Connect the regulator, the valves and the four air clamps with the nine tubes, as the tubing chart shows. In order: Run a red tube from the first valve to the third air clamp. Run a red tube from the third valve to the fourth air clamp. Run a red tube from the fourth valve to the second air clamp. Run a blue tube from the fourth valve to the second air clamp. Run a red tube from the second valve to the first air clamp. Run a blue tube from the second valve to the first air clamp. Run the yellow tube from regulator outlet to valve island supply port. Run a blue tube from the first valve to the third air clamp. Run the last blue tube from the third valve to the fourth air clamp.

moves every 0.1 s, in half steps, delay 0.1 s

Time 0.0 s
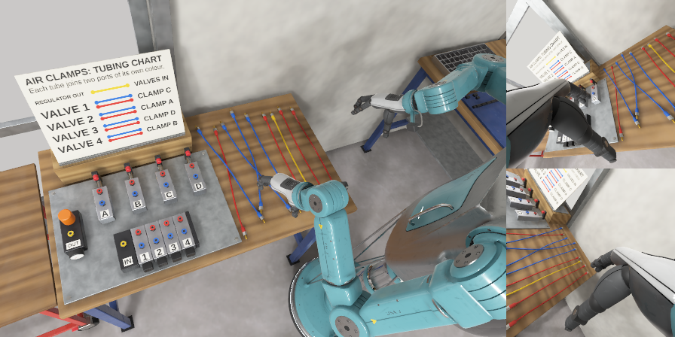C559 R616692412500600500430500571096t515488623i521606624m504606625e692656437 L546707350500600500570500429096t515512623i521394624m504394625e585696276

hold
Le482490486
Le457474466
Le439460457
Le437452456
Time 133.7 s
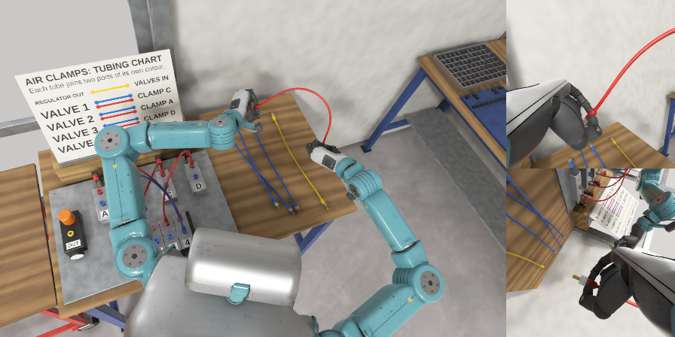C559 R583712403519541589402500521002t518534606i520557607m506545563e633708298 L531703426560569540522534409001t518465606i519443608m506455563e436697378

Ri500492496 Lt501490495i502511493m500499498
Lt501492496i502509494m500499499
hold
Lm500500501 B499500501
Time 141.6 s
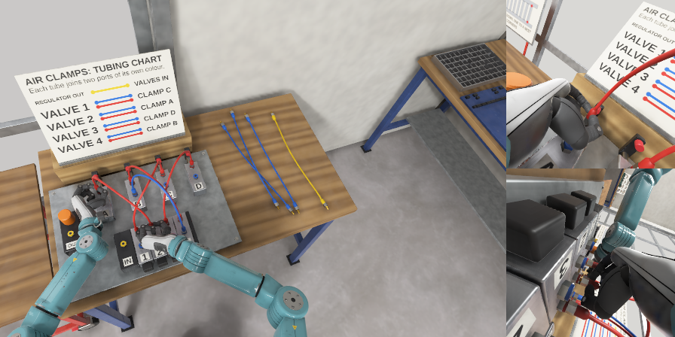C559 R453761349468539586406493468001t515535606i519557607m506545563e555739285 L407761379530529591595501469001t520465606i518443608m506454562e396747259

hold
Lt500482491
hold
R504512505 L500512500
R503506504 L501506498
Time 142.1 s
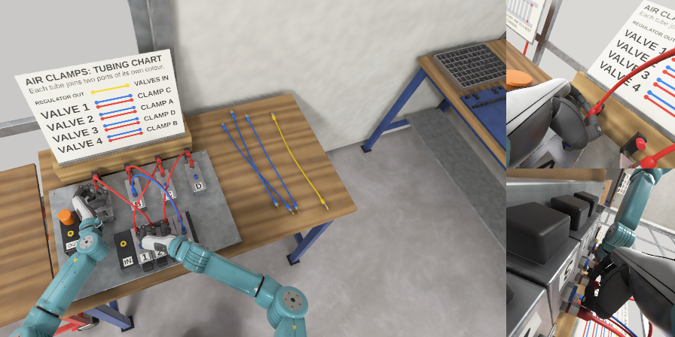C559 R453761349468540586406493468001t515535606i519557607m506545563e555739285 L407762379530529591595501469001t520465606i518443608m506454562e396747259

R503502504 L501502498e505510496
R502496501 L502496501e506510496
R502496501 L502496501e505506498
R502496501
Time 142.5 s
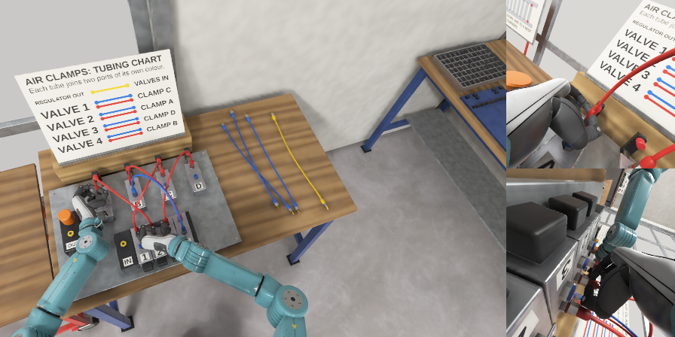C559 R453761349468540586405494468001t517535606i519557607m506545563e555739285 L407762379529530591595500469001t519465606i518443608m506454562e396748259

Rt504516491i504484489 Lt500486494i503515489
Rt504518489i504483487 Lt500491496i503512491m500500499
Lt499493497i502510492
L500498500t500491497i502511492
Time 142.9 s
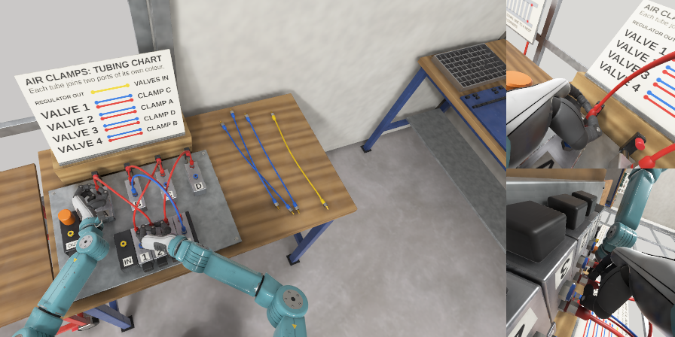C559 R453761349469540586405494468001t517535606i519557607m506545563e555739285 L407761379529530591595500469002t518465606i518443608m506454562e397748259

R500500500t502511494i502489493 L500500500t500495498i501507495
R500504500t500502499i500498499 L500504500t500499500i500501500m500500501
R500506500t500499500i500501500 L500506500t500501500i500499500
Rt500498500i500501500 Lt500501500i500498500
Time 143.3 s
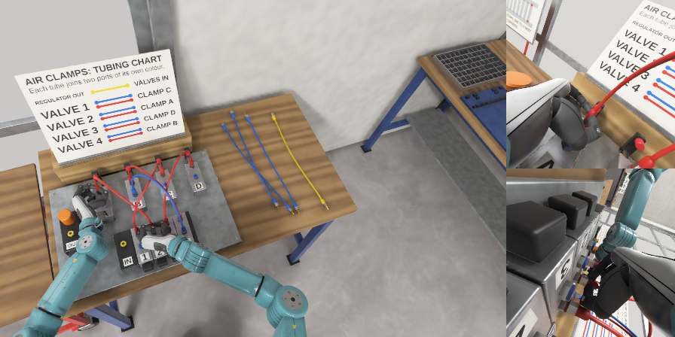C559 R453761349469540586405494468002t517534606i518558607m506545563e555739285 L407761379530530591595500469003t518466607i518442608m506454562e397748259

Rt500497501i500502500 Lt500502501i500498500
Rt501496502i500502500 L499504502t500503501i500498500
Rt501496500i500503499 Lt500504500i499497500
Rt501496500
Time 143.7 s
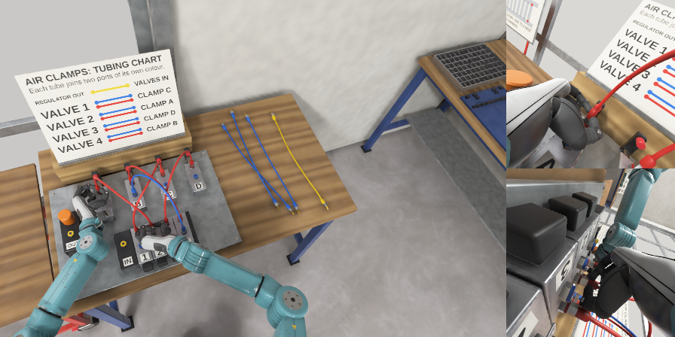C559 R453761349468540586405494468004t517533606i519559607m506545563e555739285 L407762379529530591595500469007t518469607i518439608m506454562e397748259

R502498501t501495500i499504500e504490505 L498494499t500500499i499497500m500501504
R504480493 L496476491m500502507
R508456484t501495501i499504502 L492454480m500502507
R513436471 L490438468i500500499m500501507
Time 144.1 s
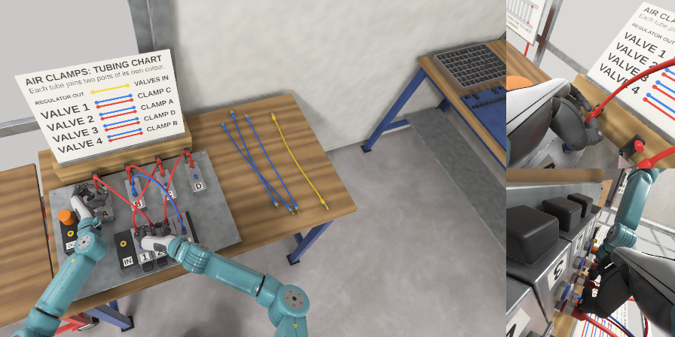C559 R454757347469540586405494468010t518529606i518563607m506545563e557738285 L406757377529530591595500469008t518470606i518436608m506456568e394748257

R515428458t499498500i499503501m500499504e529480504 L489428461t500502500i500498499m500500505e452482480
R519422454t499500500i500502500m500498507e531472505 L488420458m500500502e451474482
R519424458498500499500m500498507e528466507 L494422463500504504500m500500502e458472485
R516446470490498497500t500501500m500499507 L503436481499512515500e468470492
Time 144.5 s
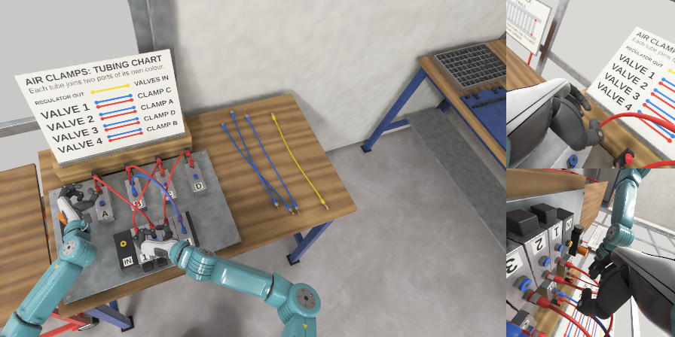C559 R458739337469541586405494468011t517528607i518565607m506543570e563732286 L405739368530531590594503467011t518471606i518434608m506457573e384743253

R513464484485498494500 L513452497498520526500
R514472491483498494500m500500503 L517454506499522529500
R514472491484500492500 L519456507499522529500
R514472491484500492500m500500501 L520456508499524529500
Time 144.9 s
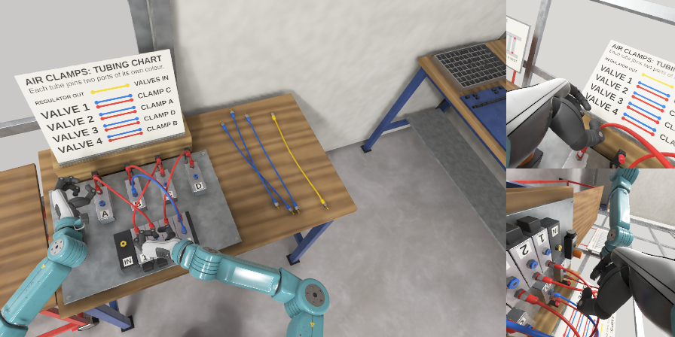C559 R461734335470552580405495468011t517528606i518565607m506543573e565724288 L409730369537539584586521453011t518472606i518434608m506457574e380737254

R514472491483498494500 L520456508499524529500
R515472492483498494500 L519454507501522530500
R515472492484498492500 L520454508501522530500
R514472491482500491500 L522454509499524529500e490448511
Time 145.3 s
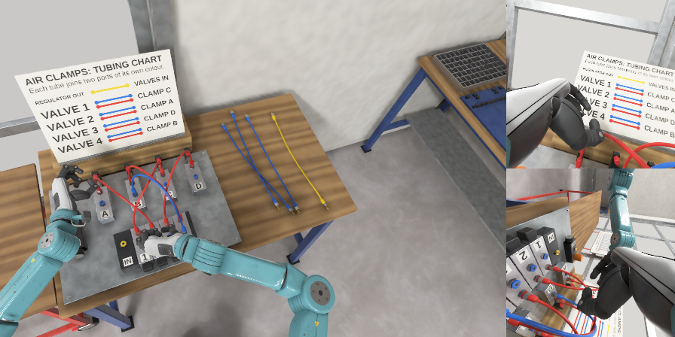C559 R464729333472562573405496468011t517529606i518565607m506543574e566716289 L412722370540546579572536441011t518472606i518434608m506457574e378729256

R514472491481500493500 L522456509498524530500
R514472491483498494500 L520456508498522530500
R514472491483498494500 L521456507499522529500
R514472491484500492500 L521454507499522529500
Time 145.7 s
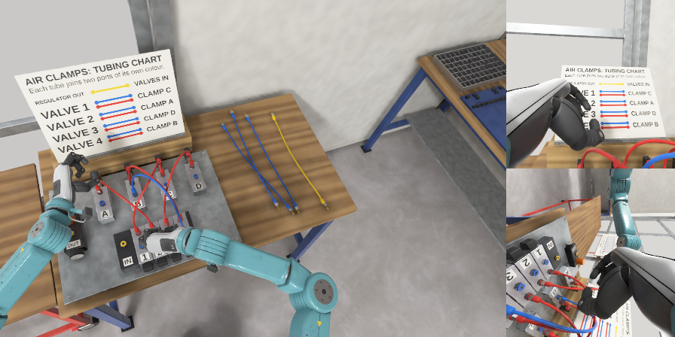C559 R467723331476573563406497467011t517529606i518565607m506543574e565710290 L418712372542558570549551429011t518472606i518434608m506457574e377718258

R514474491484500492500 L520454508499522529500
R515474492483498494500 L522454509499524529500
R515472492483498494500 L522456509499524529500
R515472492484500492500 L523456507499522529500
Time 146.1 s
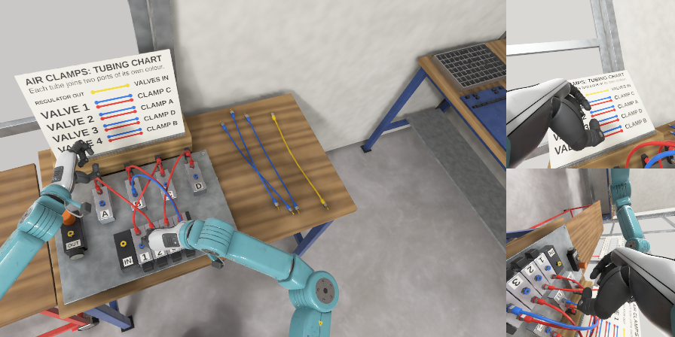C559 R470718329478581555406498467011t517529606i518565607m506543574e564705290 L422704373540566564528557423011t518472606i518434608m506457574e379706260

R514472491484500492500 L523454507499522529500
R514474491484500492500 L521454507498522530500e524442510
R513478493488500494500 L520462506498518526500e527452514
R506488496493500496500 L512478504500510513500e515476506
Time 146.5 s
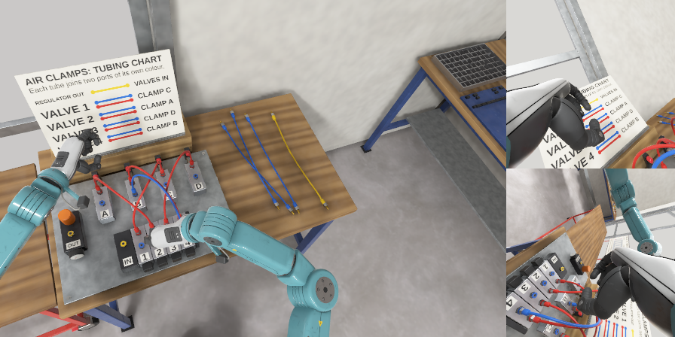C559 R474712326483587546406499467011t517529606i518565607m506543574e562700290 L427694374535575557503560420011t518472606i518434608m506457574e384695263

hold
hold
R500500500
hold
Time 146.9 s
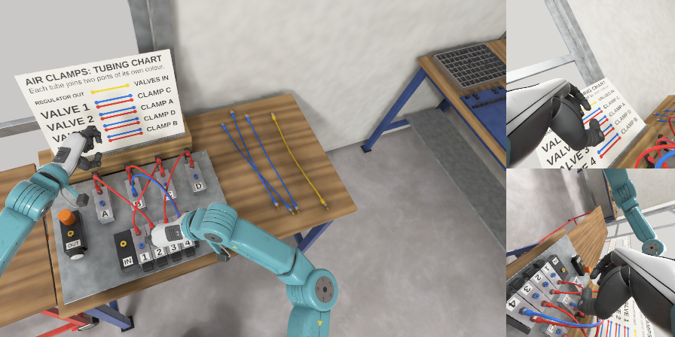C559 R474712326484588545406499467011t517529606i518565607m506543574e562700290 L427694375535575557502560420011t518472606i518434608m506457574e384694264

hold
B501499500
B504496500
B508491500
B512486499
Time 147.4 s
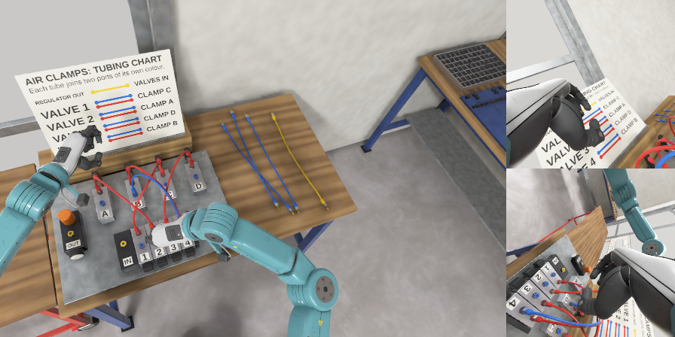C559 R474712327484588545406500467011t517529606i518565607m506543574e563700292 L427694375535574557502560420011t518472606i518434608m506457574e386694265

B516481499
B520476499
B524471499
B527466499
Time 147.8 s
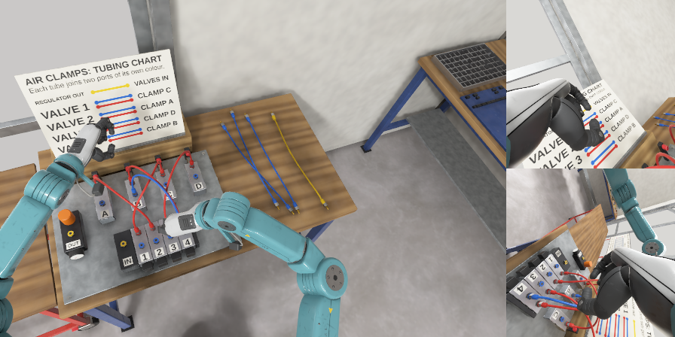C559 R485712338484588545406500467011t517529606i518565607m506543574e573700302 L438694386535574557502560420011t518472606i518434608m506457574e395694275

B531463499
B534459498
B537456498
B539453498
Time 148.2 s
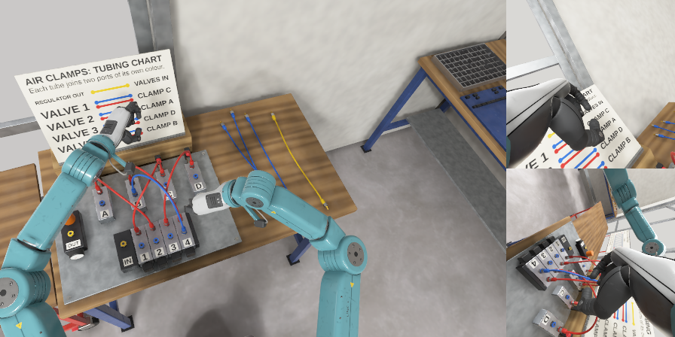C559 R499712352484588545405500468011t517529606i518565607m506543574e590700318 L453694401535574557502560420011t518472606i518434608m506457574e412694293

B541451498
B543449499
B544447499
B545446498
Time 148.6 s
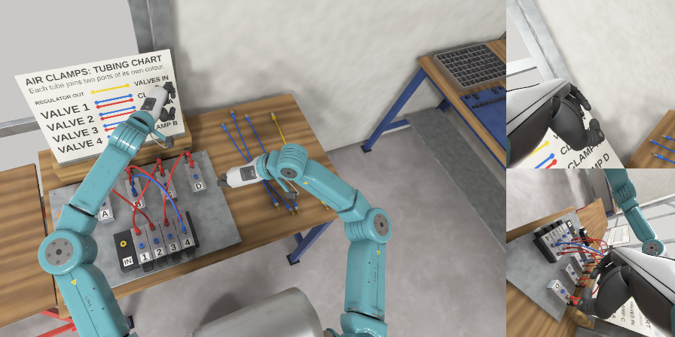C559 R520712373484588545405500468011t517529606i518565607m506543574e611700339 L474694422535575557501560420011t518472606i518434608m506457574e433694314

B545445498
B545445498
B545446498
B544447498
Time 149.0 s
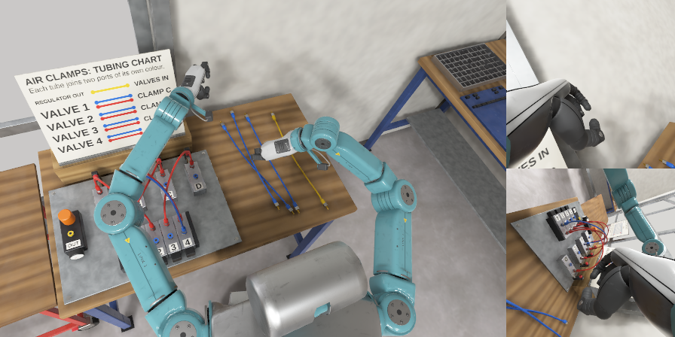C559 R544712395484588545405499469011t517529606i518565607m506543574e634700361 L498694445536575556501560420011t518472606i518434608m506457574e456694337

B543448498
B541450498
B539453498
B537456498
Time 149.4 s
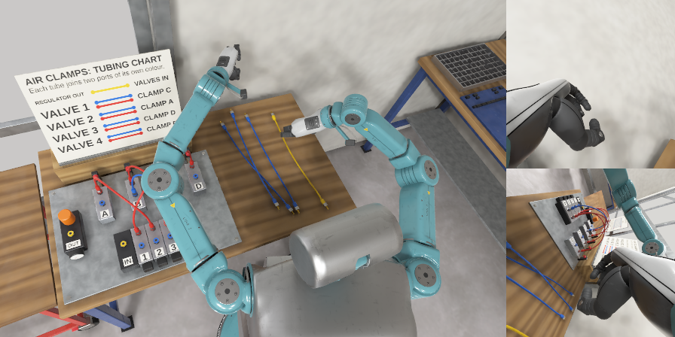C559 R568712419485588546405499469011t517529606i518565607m506543574e655700381 L522694468536575556500560420011t518472606i518434608m506457574e477694358

B535459499
B532462499
B528466499
B524471499
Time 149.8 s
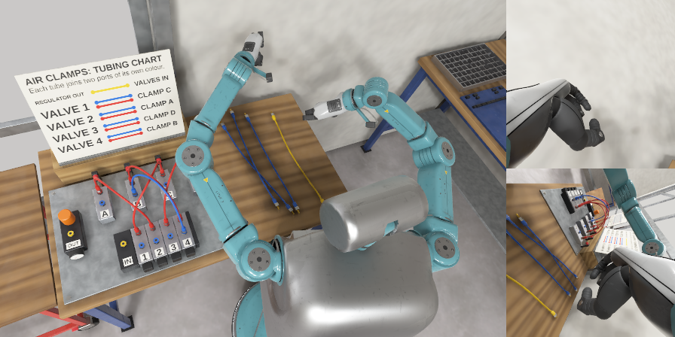C559 R584712435485588546405499470011t517529606i518565607m506543574e671700396 L539694484536575556500560420011t518472606i518434608m506457574e493694374

B520475499
B516480499
B513485499
B509490500
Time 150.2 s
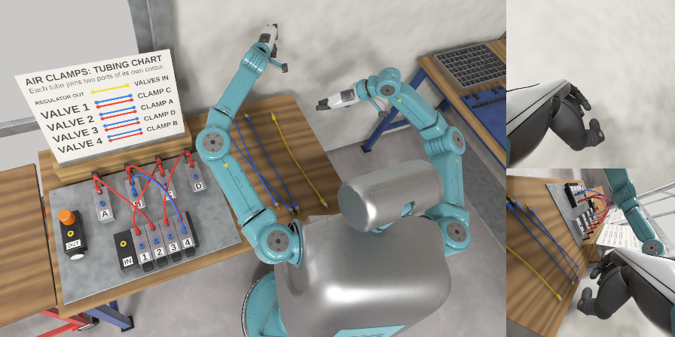C559 R593712442485588546405499470011t517529606i518565607m506543574e680700404 L547694492536575556500560420011t518472606i518434608m506457574e502694383

hold
hold
L497498496
hold
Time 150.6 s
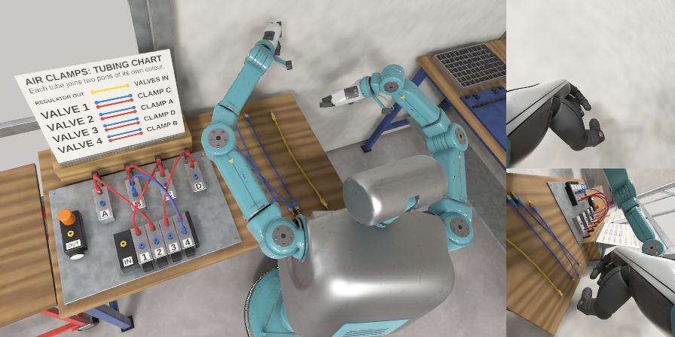C559 R594712444485588546405499470011t517529606i518565607m506543574e681700405 L548694493536574556500560420011t518472606i518434608m506457574e503694384

hold
hold
hold
R484522478489500495500 L488528494501510512500
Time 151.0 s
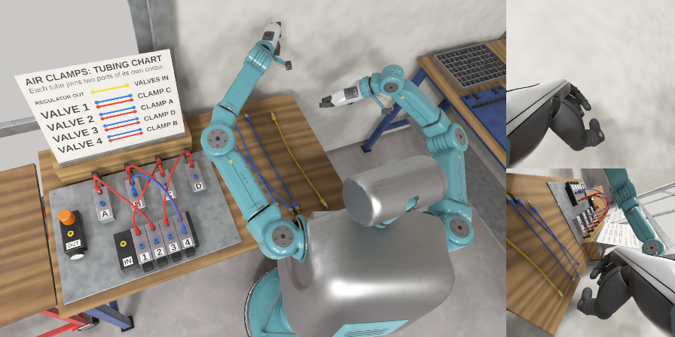C559 R594712444485588546405499470011t517529606i518565607m506543574e681700405 L549694493536575556500560420011t518472606i518434608m506457574e503694384

R470544458480498492500 L476558485501518525500
R459556448474498489500 L468574484501522530500
R461556449474498489500 L471572483499524529500
R463554449473498491500 L473572482498524530500
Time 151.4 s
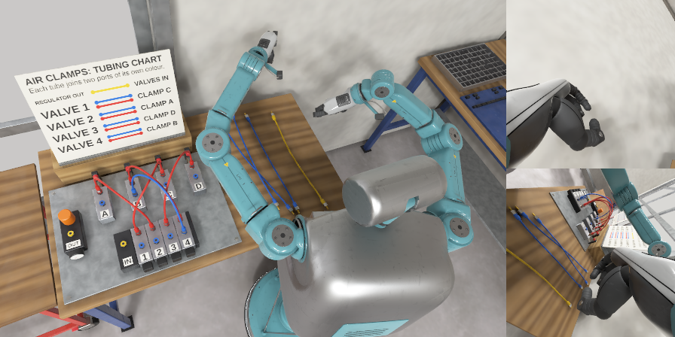C559 R587723433491595530405501469011t517529606i518565607m506543574e675703407 L543708490529581551477558422011t518472606i518434608m506457574e498700381

R463556449473498491500 L472572484500524531500
R461554449474500489500 L471572483500524531500
R461556449474500489500 L471572483500522531500
R463554449473498491500 L471570483501522530500
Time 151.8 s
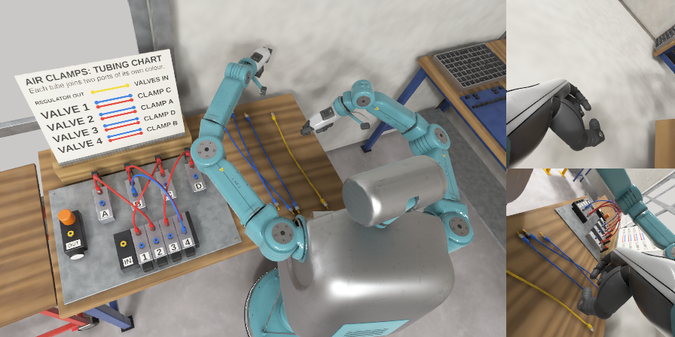C559 R580733423498599514405502468011t517529606i518565607m506543574e667707407 L537721487520586547454551427011t518472606i518434608m506457574e495707380

R463556449473498491500 L472572484499524529500e494520495
R461556449474498489500 L473572482498524530500
R461556449474498489500 L472572481500522531500
R463554449475498492500 L471572483500522531500
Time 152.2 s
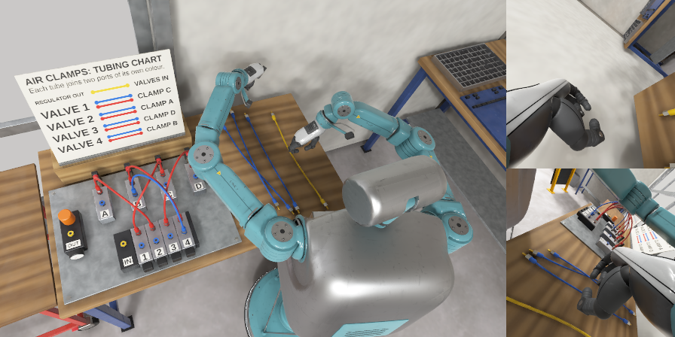C559 R571747410506599492406503466011t517529606i518565607m506543574e657713407 L530739482507589545431536438011t518472606i518434608m506457574e494712378

R463558449475500492500 L471572483500524531500
R461558449474500489500e455522488 L473572482499524529500
R461558449474498489500e452508489 L472574481499522529500
R461556449475498492500e450504488 L472574481500522531500
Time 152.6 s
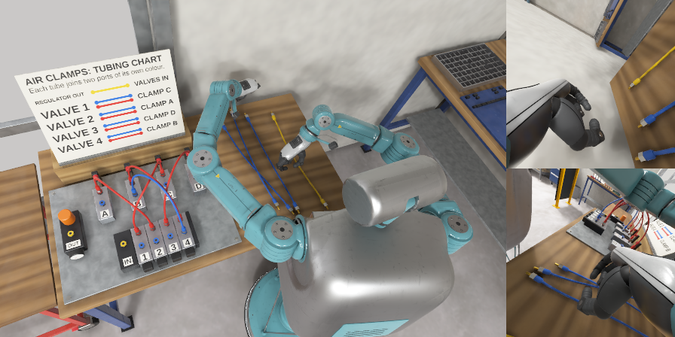C559 R565757400513596476407504465011t517529606i518565607m506543574e647718405 L524752479496590544417522449011t518472606i518434608m506457574e494717378

R463556449475498492500e450510483 L473574482500522531500
R463556449474500489500e445524476 L473570482501522530500
R466554453476500490500 L475568483499522529500
R477534470485500494500 L483544489500514518500
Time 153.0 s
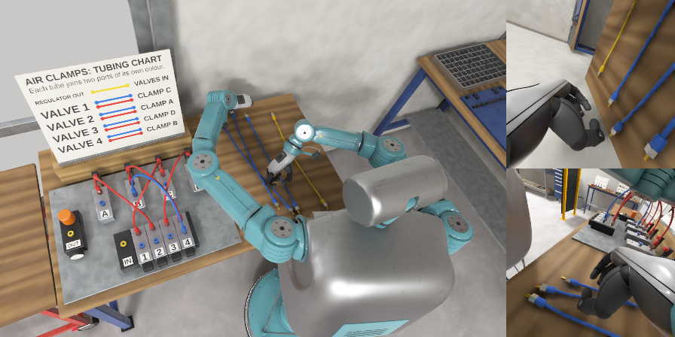C559 R557769388520589458407504463011t517529606i518565607m506543574e635723400 L518768475484587546407502464011t518472606i518434608m506457574e494721377

R492512489
L498500499499500502500
L500498500
hold
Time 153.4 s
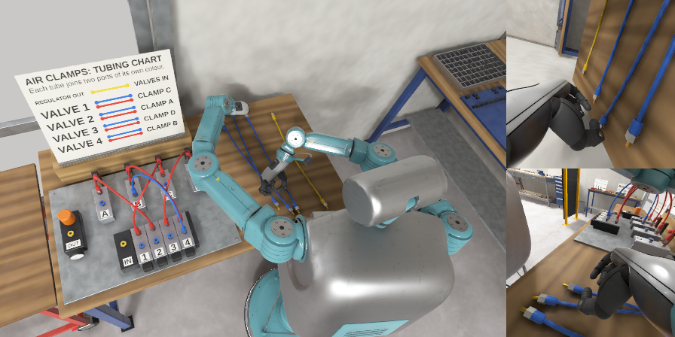C559 R555772386522586455407504463011t517529606i518565607m506543574e634724399 L516771474481587546405496468011t518472606i518434608m506457574e494722377

hold
hold
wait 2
R502516488500494500500 L496514512
R505532473500488500500 L493530523501500498500
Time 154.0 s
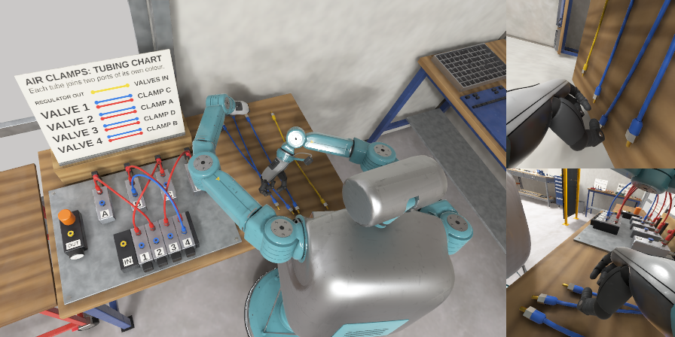C559 R555774384523587455408504460011t517529606i518565607m506543574e634725399 L516773476481587546405497468011t518472606i518434608m506457574e495722378

R502536470500488500500 L493536526
R499530475500490500500 L493530521
R494524481 L496522512
R490518488 L498516504
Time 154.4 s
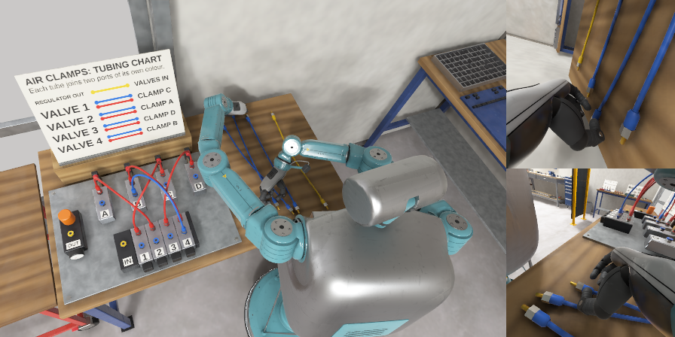C559 R555779379525586457411504455011t517529606i518565607m506543574e632729397 L515778479482587547405497468011t518472606i518434608m506457574e502725382

R493512496 L500512500
R500508500 L500510500
L500508500
R502502501
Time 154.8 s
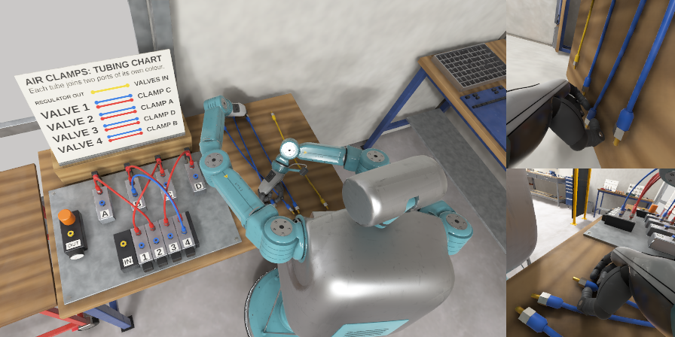C559 R555781379525587457411504455010t517529606i518565607m506543574e631729396 L515781479482587547405497468011t518472606i518434607m506457574e503726382

hold
Rt500499500
hold
R502502501 L500500500500498500500i500500501
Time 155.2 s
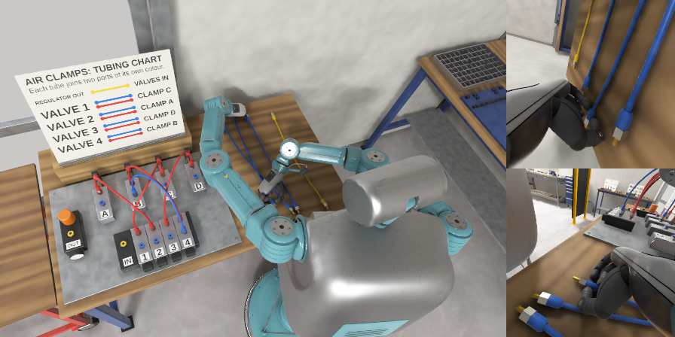C559 R555781379526587457411504455011t517529606i518565607m506543574e631729396 L515781479482587547405497468011t518472606i518434607m506457574e503726382

R504502502499504502500 L500500500499494502500
L502502501499494502500
R504504502
R502506501500502500500t500504500i500495500 L499506502500498500500t500495500i500504500
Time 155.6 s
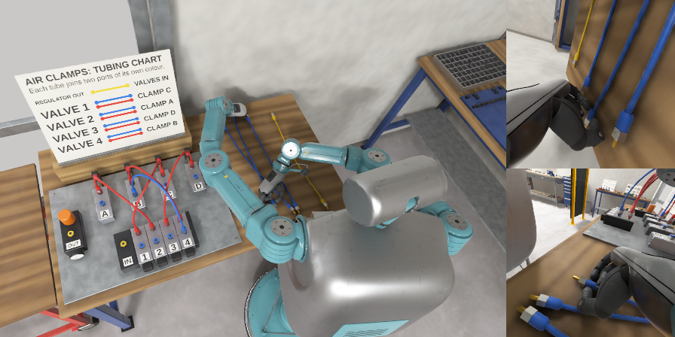C559 R555781379524587456410503456011t517528606i518565607m506543574e632730396 L515781479480587546406497465010t518471606i518435607m506457574e502726382

Li501505500
R502508501 L497508501
Rt500504500i500496501 Li501504501
Ri500496501 Lt500498500i500504501
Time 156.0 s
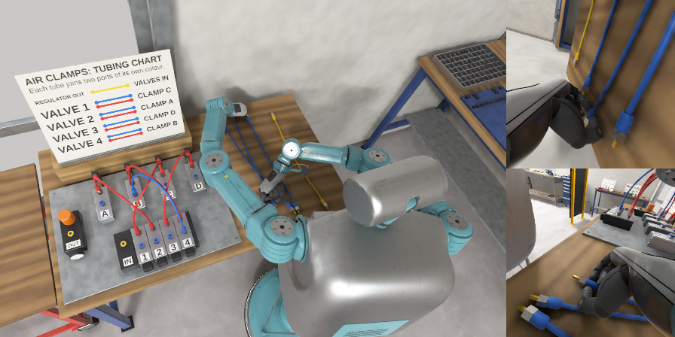C559 R555781379524587456410504457006t518530607i518560607m506543574e632729396 L515781480480586546407497464003t518467606i518439607m506457574e502726382

Rt500501500i501496501 Li500504501
Rt500498499i501495500 Lt500501500i499500500
Rt500503498i501498499 Lt500495497i501505497m500500499
R500500500t501512495i502491495m500500498 L494502499t502487493i503512493m500500497
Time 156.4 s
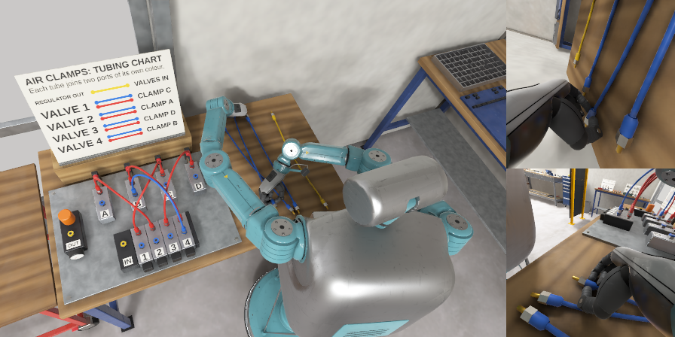C559 R555781379524587456410503457004t518530606i519556608m506543574e632730396 L515781480480587546407497464003t518466606i518440607m506457574e502726382

R501486503t502520491i503486490m500500497 L497488496t503482489i504518489
R499472502t502521488i503483488 L500472496t502483490i503517490m500500497
R498464504t502517491i502485491m500500497 L502462496i501517490m500500497
R498470504t501513494i502489494m500500497 L502470496t501487493i502514493m500500497e488480496
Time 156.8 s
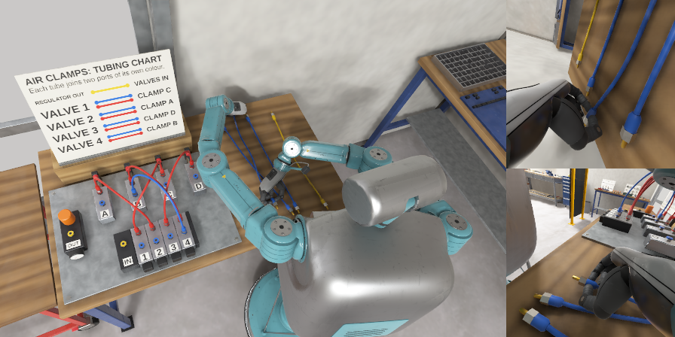C559 R555777380524587456410503457001t518534606i519556607m507543571e633727398 L515776479479587546407496464001t518465606i519442607m506457570e500724381

R499484502t501509496i502492495m500500497 L500486500t501491495i502510495m500500497
Rm500500497 Lt500492496i501508495m500500497
R500500500i501491495m500500497 Lm500500497
Lt501492496m500500497
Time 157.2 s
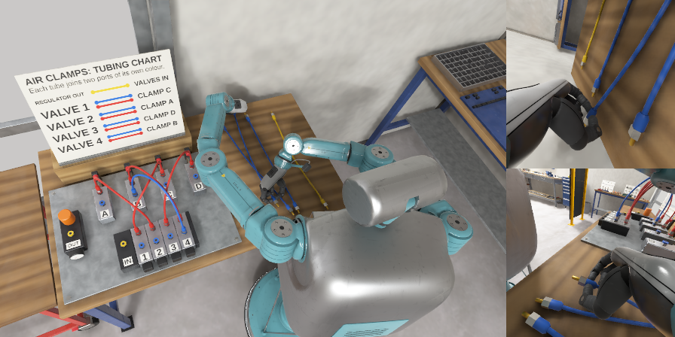C559 R555775380524587456410503457001t518534606i519557608m507543567e633726398 L515774479479587546407496464001t518465606i518442608m506457566e499723381

Rm500500497
Lm500499498
hold
R498502499m500501498
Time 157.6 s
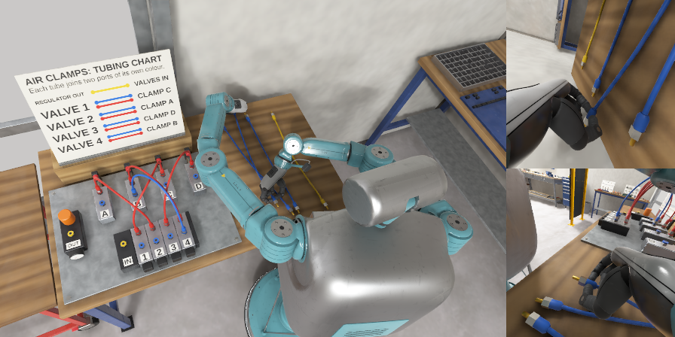C559 R555775380524587456410503457001t518534606i519557608m507543564e633726398 L515774479479587546407496464001t518465606i518442608m506456563e499722381

hold
hold
hold
R503466513511498505500 L507468499497490487500
R503434524520498513500 L513436500497482476500
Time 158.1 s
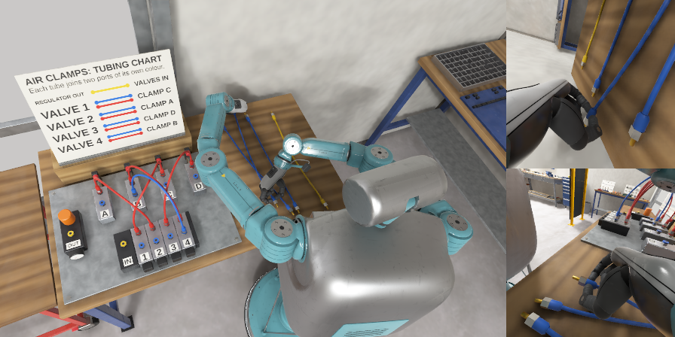C559 R555773381523588458410503457001t518534606i519557608m507544563e633724399 L516772479481588544408499462001t518465606i518442608m506456563e499722381

R506424532524498515500i502490494m500501500 L516420499497478471500
R507432535524498515500i502491495 L519426498495476470500
R505442539524498515500 L521432499495476470500
R506448541524498515500 L523438498495478470500e485476490
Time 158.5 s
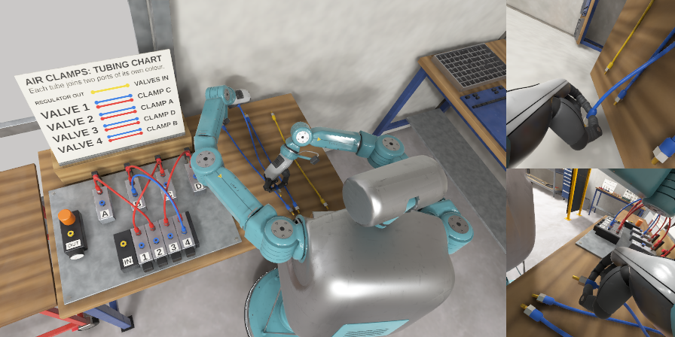C559 R555760388515595473410501456002t518534606i519557608m507545563e640714403 L520758479491591540416514448001t518465606i518442608m506456563e495717378

R507452544524496515500e526454511 L525438499496478469500e487476491
R506454546524496515500e528450507 L523440498496476469500
R506454546524498515500 L525440499495476470500t500492496i502509495m500499499
R506454546524498515500 L525438499497478471500t500490495i502511494
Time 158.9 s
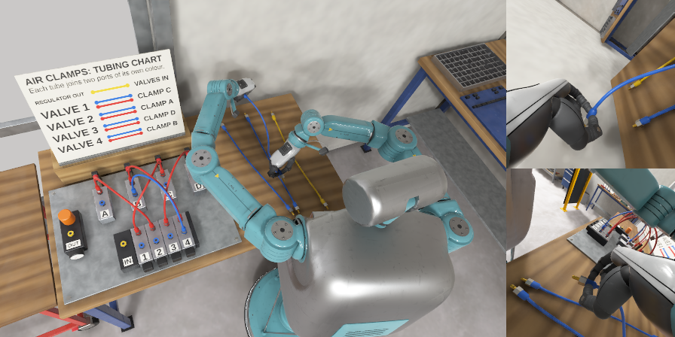C559 R556750398504600491411500454002t518534606i520557608m507545563e645704405 L525745478505593537431530434001t518465606i518442608m506456563e492712377

R507454544524498515500 L526440498497478471500t501488494i503512493
R506456546524498515500 L525440499496478469500t501486492i503514491
R506456546524498515500 L523440498496478469500t501484491i502515490
R506456546524498515500 L523438498495478470500t502483490i498516488
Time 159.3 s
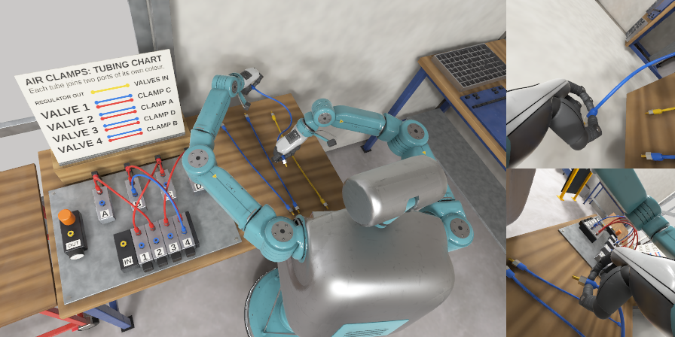C559 R557739409492599511412498453002t518534606i520557608m507545563e650699406 L532730478521591536453542422001t517464605i521442608m506455562e490709375

R507456547526498516500 L526440498495476470500t504483490i502518487e493472492
R507454547526496516500 L528440499496476469500e496470495
R507456544524498515500 L526442498498478470500
R507456544524498515500 L524442497497478471500
